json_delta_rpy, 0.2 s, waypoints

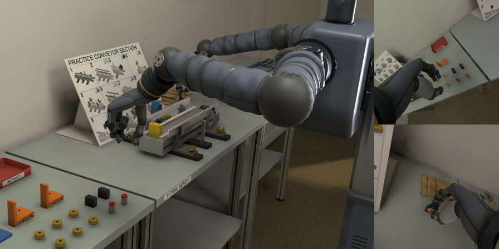R 727 -462 69, 0 0 -100, 90 -43 0, 18, tips 15 29 124, 23 63 125, 6 63 125, -10 40 60, -21 39 54. L 392 432 221, 0 0 -100, -100 -9 0, 21, tips 15 -28 125, 24 -65 125, 6 -64 125, -10 -40 66, -21 -39 60. Base. Camera -267 1424 684, 43 -84 -33, -88 -48 7

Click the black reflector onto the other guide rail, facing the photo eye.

{"right": {"position": {"x": -32.0, "y": 40.3, "z": 66.5}, "rotation": {"roll": -0.2, "pitch": -0.2, "yaw": 18.9}, "grip": 0.05, "thumb": {"thumb_x": 1.0, "thumb_y": 13.3, "thumb_z": -3.5}, "index": {"index_x": -1.0, "index_y": -7.4, "index_z": -2.1}, "middle": {"middle_x": -0.3, "middle_y": -6.6, "middle_z": -2.4}, "ring": {"ring_x": 0.0, "ring_y": 1.4, "ring_z": -3.2}, "little": {"little_x": 0.1, "little_y": 0.9, "little_z": -1.7}}, "left": {"position": {"x": -0.4, "y": 0.3, "z": 0.2}, "rotation": {"roll": -0.2, "pitch": 0.0, "yaw": 0.0}, "thumb": {"thumb_x": 0.1, "thumb_y": 0.1, "thumb_z": 0.0}, "index": {"index_x": -0.2, "index_y": 0.4, "index_z": 0.0}, "middle": {"middle_x": 0.0, "middle_y": 1.1, "middle_z": 0.0}, "ring": {"ring_x": -0.1, "ring_y": -1.1, "ring_z": -1.5}, "little": {"little_x": 0.2, "little_y": 0.1, "little_z": 0.0}}, "base": {"forward": 0.0, "left": 0.0, "turn_left": -0.1}}
